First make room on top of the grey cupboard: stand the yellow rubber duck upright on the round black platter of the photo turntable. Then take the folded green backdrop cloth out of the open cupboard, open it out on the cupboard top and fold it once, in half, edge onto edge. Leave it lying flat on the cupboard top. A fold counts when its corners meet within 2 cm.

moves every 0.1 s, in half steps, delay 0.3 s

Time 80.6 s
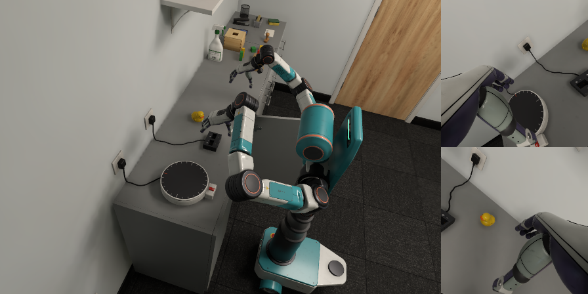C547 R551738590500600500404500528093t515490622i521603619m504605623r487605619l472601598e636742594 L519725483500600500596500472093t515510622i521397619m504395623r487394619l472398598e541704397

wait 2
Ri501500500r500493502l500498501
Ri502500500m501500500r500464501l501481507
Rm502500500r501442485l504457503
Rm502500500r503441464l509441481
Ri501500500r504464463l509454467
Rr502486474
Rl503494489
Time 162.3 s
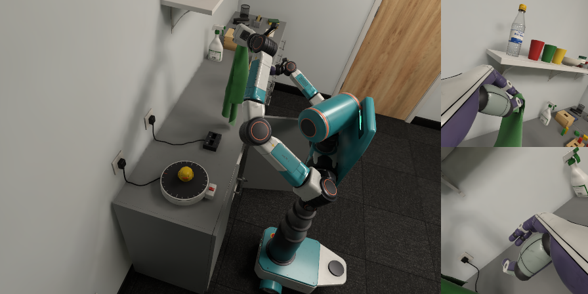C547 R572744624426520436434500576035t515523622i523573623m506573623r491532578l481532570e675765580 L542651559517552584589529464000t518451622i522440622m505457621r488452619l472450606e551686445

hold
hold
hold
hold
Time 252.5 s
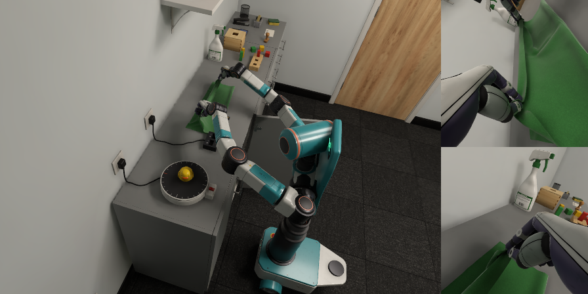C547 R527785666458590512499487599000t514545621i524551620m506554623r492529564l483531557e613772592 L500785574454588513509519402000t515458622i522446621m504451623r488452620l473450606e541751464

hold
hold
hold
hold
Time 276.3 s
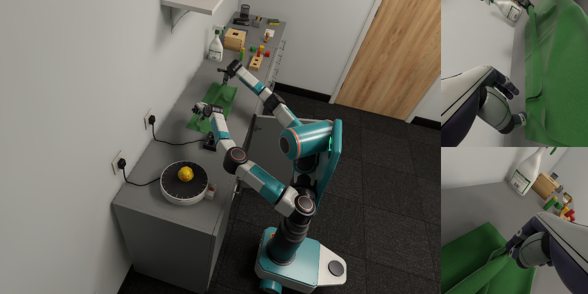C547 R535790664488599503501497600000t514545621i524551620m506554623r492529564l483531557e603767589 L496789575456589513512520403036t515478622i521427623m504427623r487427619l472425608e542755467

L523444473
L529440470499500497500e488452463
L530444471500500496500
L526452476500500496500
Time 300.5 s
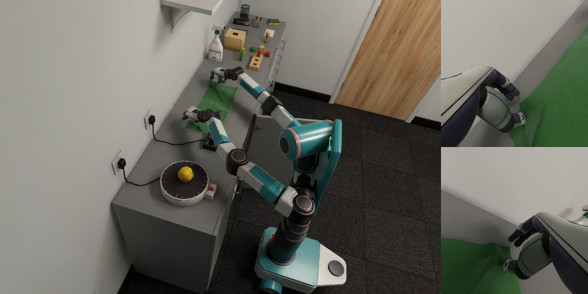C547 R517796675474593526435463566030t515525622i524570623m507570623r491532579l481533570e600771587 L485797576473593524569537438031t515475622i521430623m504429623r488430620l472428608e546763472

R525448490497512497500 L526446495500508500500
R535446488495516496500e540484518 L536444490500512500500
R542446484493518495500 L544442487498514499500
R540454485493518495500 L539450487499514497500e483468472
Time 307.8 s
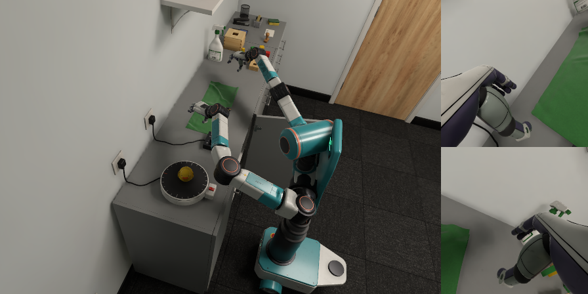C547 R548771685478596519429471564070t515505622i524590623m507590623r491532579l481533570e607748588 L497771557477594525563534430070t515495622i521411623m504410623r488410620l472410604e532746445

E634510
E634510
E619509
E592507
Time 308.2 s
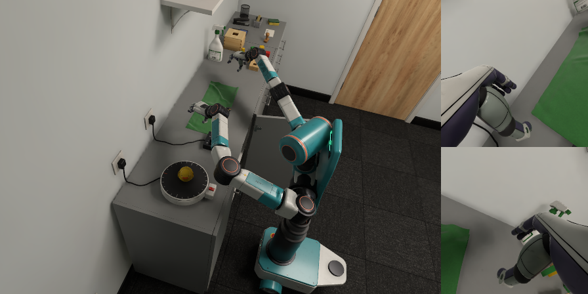C547 R548771685478596519429471564070t515505622i524590623m507590623r491532579l481533570e607748588 L497771557477594525563534430070t515495622i521411623m504410623r488410620l472410604e532746445

E557504
hold
hold
hold
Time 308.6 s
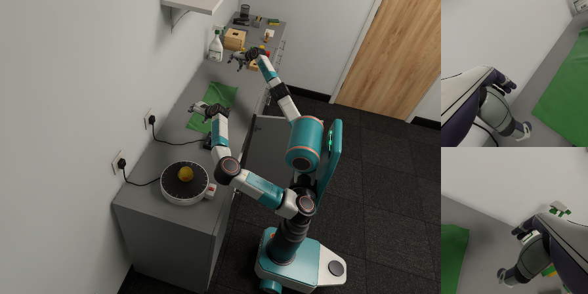C547 R548771685478596519429471564070t515505622i524590623m507590623r491532579l481533570e607748588 L497771557477594525563534430070t515495622i521411623m504410623r488410620l472410604e532746445

hold
hold
hold
hold
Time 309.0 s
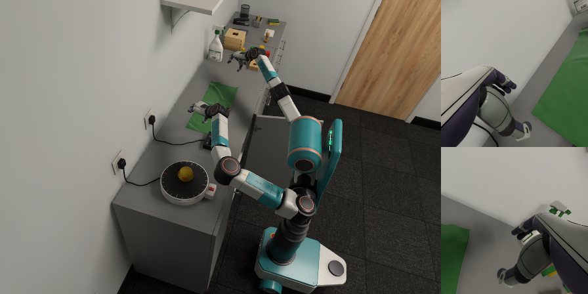C547 R548771685478596519429471564070t515505622i524590623m507590623r491532579l481533570e607748588 L497771557477594525563534430070t515495622i521411623m504410623r488410620l472410604e532746445

hold
hold
hold
hold
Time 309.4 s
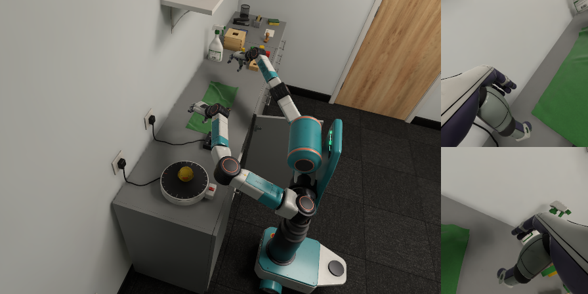C547 R548771685478596519429471564070t515505622i524590623m507590623r491532579l481533570e607748588 L497771557477594525563534430070t515495622i521411623m504410623r488410620l472410604e532746445

hold
hold
hold
hold
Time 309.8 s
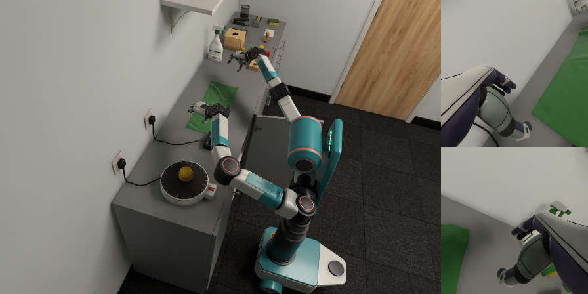C547 R548771685478596519429471564070t515505622i524590623m507590623r491532579l481533570e607748588 L497771557477594525563534430070t515495622i521411623m504410623r488410620l472410604e532746445

done
